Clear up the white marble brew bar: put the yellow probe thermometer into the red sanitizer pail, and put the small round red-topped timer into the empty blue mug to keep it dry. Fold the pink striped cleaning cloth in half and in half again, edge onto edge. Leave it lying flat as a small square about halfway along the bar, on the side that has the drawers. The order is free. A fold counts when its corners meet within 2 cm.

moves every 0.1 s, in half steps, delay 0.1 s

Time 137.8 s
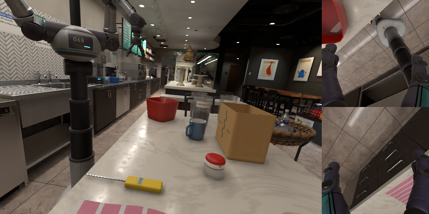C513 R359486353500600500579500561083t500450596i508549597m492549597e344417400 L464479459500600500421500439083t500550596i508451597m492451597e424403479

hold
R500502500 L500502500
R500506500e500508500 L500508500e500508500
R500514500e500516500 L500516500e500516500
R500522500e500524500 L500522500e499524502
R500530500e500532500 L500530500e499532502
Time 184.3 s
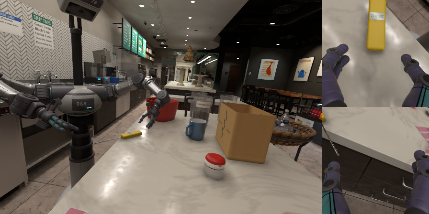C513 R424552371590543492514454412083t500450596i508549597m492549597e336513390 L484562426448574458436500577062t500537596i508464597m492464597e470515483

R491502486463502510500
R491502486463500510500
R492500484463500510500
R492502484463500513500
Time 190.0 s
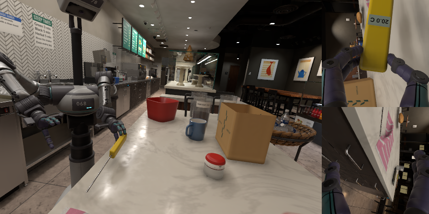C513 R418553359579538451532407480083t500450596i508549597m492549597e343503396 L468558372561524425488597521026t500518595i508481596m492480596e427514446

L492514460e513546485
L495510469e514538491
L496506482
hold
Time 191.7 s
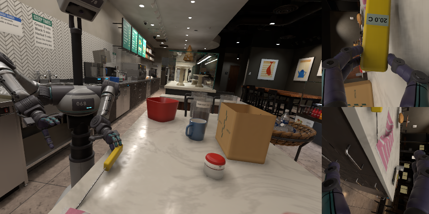C513 R418553359579537451532407480083t500450596i508549597m492549597e343503396 L467566368563522425490598520026t500518595i508481596m492481596e438523445

L510500530
L510500530
L509500531
L510498530
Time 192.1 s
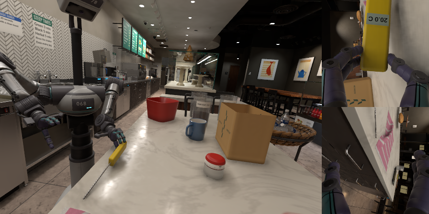C513 R418553359579537451532407480083t500450596i508549597m492549597e343503396 L470566375563521425490598520026t500518595i508481596m492481596e440518448

L508500526
L507500520
hold
L502498504
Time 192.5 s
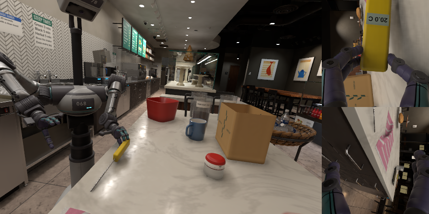C513 R418553359579537451532407480083t500450596i508549597m492549597e343503396 L471566380563522425490598520026t500518595i508481596m492481596e442516450

hold
hold
L498490496
L497480490
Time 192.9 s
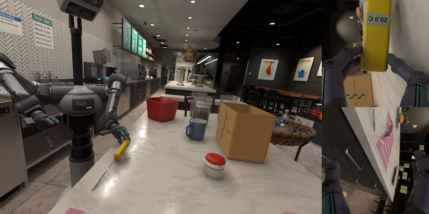C513 R418553359579537451532407480083t500450596i508549597m492549597e343503396 L471565379563522425490598520026t500518595i508481596m492481596e442516450

L496474482
L494476474t500475488i500525489m500522492
L490484466t500481493i500521492m500517495
L488492459
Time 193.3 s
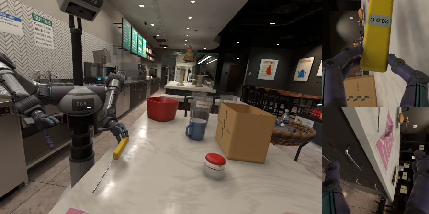C513 R418553359579537451532407480083t500450596i508549597m492549597e343503396 L470560374563522425490597520026t500518595i508481596m492481596e439516449

L487498456t500477489i500523490m500519493e493534482
L487498456t500473486i500524489m500521492e500540483
L489498457t500470483i500526487m500523490e497544483
L488500459e493548482
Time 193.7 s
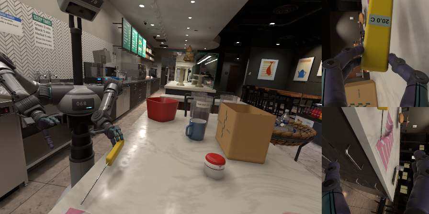C513 R418553359579537451532407480083t500450596i508549597m492549597e343503396 L468560364563522425490597520026t500519595i508482596m492481596e438524445

L490500463
L493500472
L495498486504500498500
L496498495510500497500
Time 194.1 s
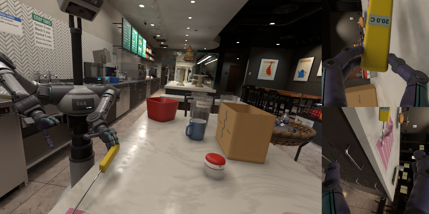C513 R418553359579537451532407480083t500450596i508549597m492549597e343503396 L466560359563523426490597521026t500519595i508482596m492481596e436531443

L498498499515500496500
L500498500518500496500
L500498500521500495500
L500498500521500495500
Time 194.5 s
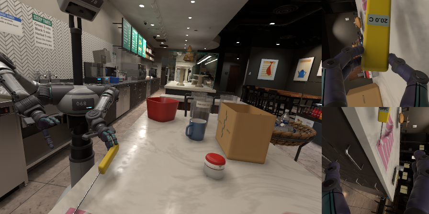C513 R418553359579537451532407480083t500450596i508549597m492549597e343503396 L466560358564530429493594533026t500519595i508482596m492482596e434532442

L499498502521502495500
L499500502524502495500
L500500500521500495500t500470484i500526489m500521493
L499502502515500496500
